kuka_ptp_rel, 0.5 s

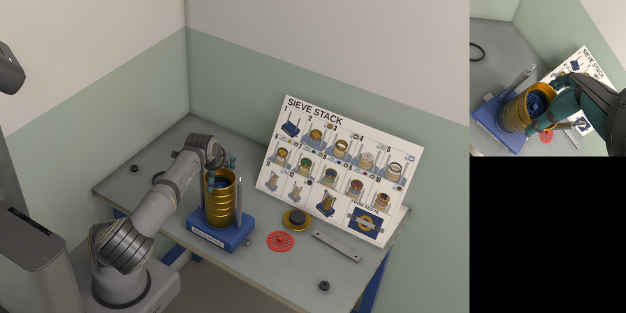R joints 130 49 129 130 -43 50 11, 376 -81 197, 0 0 -100, 100 9 0, 79, tips 12 -10 103, 18 82 104, 3 82 105. Torso joints 427. Base. Camera -506 -713 1207, 63 42 -65, 56 -83 1

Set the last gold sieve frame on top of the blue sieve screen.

PTP_REL {A1 0.00, A2 -0.06, A3 -0.54, A4 0.47, A5 -0.34, A6 -0.66, A7 0.04}
GRIP(64.4)
SET_thumb({thumb_x -0.1, thumb_y -8.1, thumb_z 0.3})
SET_index({index_x 0.0, index_y 5.7, index_z 0.7})
SET_middle({middle_x 0.8, middle_y 3.2, middle_z 0.8})
